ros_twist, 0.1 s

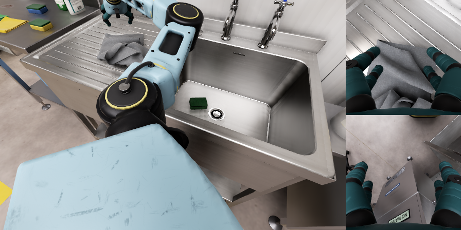R 418 -242 1033, 0 0 -100, 0 100 0, 112, tips 19 -66 131, 19 66 131, -19 66 131, -19 -66 131. L 108 863 1005, 1 65 -76, 100 -5 -3, 75, tips 19 45 131, 19 -45 131, -19 -45 131, -19 46 131. Camera 78 71 1300, 20 56 -80, 94 -34 0

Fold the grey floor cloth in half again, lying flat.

right_twist: {linear: {x: 0.000, y: 0.000, z: 0.000}, angular: {x: 0.00, y: 0.00, z: 0.00}}
right_gripper: {position: 0.112}
right_thumb: {thumb_x: 0.000, thumb_y: 0.000, thumb_z: 0.000}
right_index: {index_x: 0.000, index_y: 0.000, index_z: 0.000}
right_middle: {middle_x: 0.000, middle_y: 0.000, middle_z: 0.000}
right_ring: {ring_x: 0.000, ring_y: 0.000, ring_z: 0.000}
left_twist: {linear: {x: 0.030, y: 0.014, z: -0.036}, angular: {x: 0.07, y: 0.06, z: 0.49}}
left_gripper: {position: 0.066}
left_thumb: {thumb_x: 0.000, thumb_y: 0.058, thumb_z: 0.002}
left_index: {index_x: 0.000, index_y: -0.033, index_z: 0.002}
left_middle: {middle_x: 0.000, middle_y: -0.041, middle_z: 0.002}
left_ring: {ring_x: 0.000, ring_y: 0.042, ring_z: 0.002}
